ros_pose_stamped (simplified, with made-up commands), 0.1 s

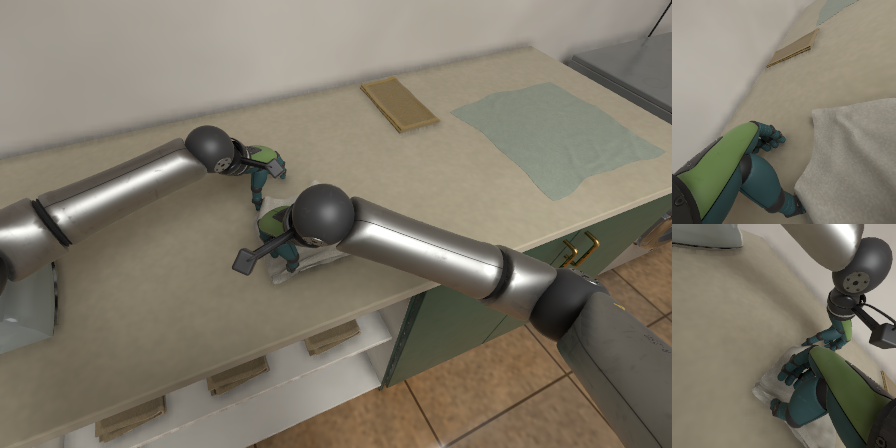R 469 96 42, 0 0 -100, 77 64 -1, 28, tips 15 26 124, 21 68 125, 4 69 125, -12 69 122, -28 71 109. L 669 147 17, 6 -2 -100, -94 35 -6, 85, tips 15 3 124, 21 -97 125, 4 -97 126, -13 -98 121, -28 -97 106. Camera 127 0 547, 64 0 -77, 1 -100 0
right_pose: {position: {x: 0.4687, y: 0.0962, z: 0.0418}, orientation: {x: -0.427, y: -0.904, z: 0.003, w: 0.001}}
right_gripper: {position: 0.0276}
right_thumb: {thumb_x: 0.0151, thumb_y: 0.0257, thumb_z: 0.1241}
right_index: {index_x: 0.0207, index_y: 0.0679, index_z: 0.1253}
right_middle: {middle_x: 0.0042, middle_y: 0.0687, middle_z: 0.1253}
right_ring: {ring_x: -0.0122, ring_y: 0.0685, ring_z: 0.1220}
right_little: {little_x: -0.0278, little_y: 0.0708, little_z: 0.1093}
left_pose: {position: {x: 0.6686, y: 0.1475, z: 0.0165}, orientation: {x: -0.571, y: 0.820, z: -0.025, w: 0.021}}
left_gripper: {position: 0.0850}
left_thumb: {thumb_x: 0.0150, thumb_y: 0.0032, thumb_z: 0.1240}
left_index: {index_x: 0.0212, index_y: -0.0968, index_z: 0.1255}
left_middle: {middle_x: 0.0037, middle_y: -0.0968, middle_z: 0.1255}
left_ring: {ring_x: -0.0125, ring_y: -0.0975, ring_z: 0.1215}
left_little: {little_x: -0.0276, little_y: -0.0974, little_z: 0.1059}

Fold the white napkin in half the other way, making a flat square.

right_pose: {position: {x: 0.4697, y: 0.0969, z: 0.0410}, orientation: {x: -0.427, y: -0.904, z: 0.003, w: 0.001}}
right_thumb: {thumb_x: 0.0150, thumb_y: 0.0258, thumb_z: 0.1242}
right_index: {index_x: 0.0207, index_y: 0.0674, index_z: 0.1254}
right_middle: {middle_x: 0.0042, middle_y: 0.0681, middle_z: 0.1248}
right_ring: {ring_x: -0.0122, ring_y: 0.0684, ring_z: 0.1220}
right_little: {little_x: -0.0277, little_y: 0.0706, little_z: 0.1093}
left_pose: {position: {x: 0.6687, y: 0.1474, z: 0.0162}, orientation: {x: -0.572, y: 0.820, z: -0.026, w: 0.021}}
left_gripper: {position: 0.0846}
left_thumb: {thumb_x: 0.0156, thumb_y: 0.0025, thumb_z: 0.1241}
left_index: {index_x: 0.0212, index_y: -0.0970, index_z: 0.1255}
left_middle: {middle_x: 0.0038, middle_y: -0.0970, middle_z: 0.1255}
left_ring: {ring_x: -0.0125, ring_y: -0.0977, ring_z: 0.1215}
left_little: {little_x: -0.0275, little_y: -0.0976, little_z: 0.1062}
